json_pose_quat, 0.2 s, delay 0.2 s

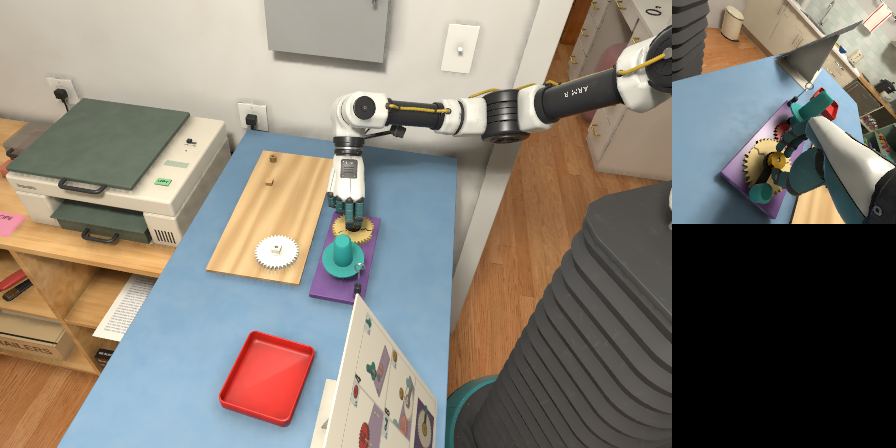R 434 -415 58, 1 3 -100, 33 95 3, 24, tips 14 27 124, 24 67 125, 6 65 124, -10 43 56, -22 42 51. Base. Camera 700 273 783, -22 -67 -71, -95 30 2
{"arm": {"position": [0.434, -0.415, 0.058], "rotation": [0.003, 0.165, 0.986, 0.013], "gripper": 0.024, "thumb": [0.014, 0.027, 0.124], "index": [0.024, 0.067, 0.125], "middle": [0.006, 0.065, 0.124], "ring": [-0.010, 0.043, 0.056], "little": [-0.022, 0.042, 0.051]}, "base": [0.000, 0.000, 0.000]}

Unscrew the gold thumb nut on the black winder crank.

{"arm": {"position": [0.430, -0.415, 0.069], "rotation": [0.008, 0.495, 0.869, 0.014], "gripper": 0.031, "thumb": [0.015, 0.023, 0.124], "index": [0.024, 0.069, 0.125], "middle": [0.006, 0.070, 0.124], "ring": [-0.010, 0.042, 0.058], "little": [-0.022, 0.042, 0.054]}}
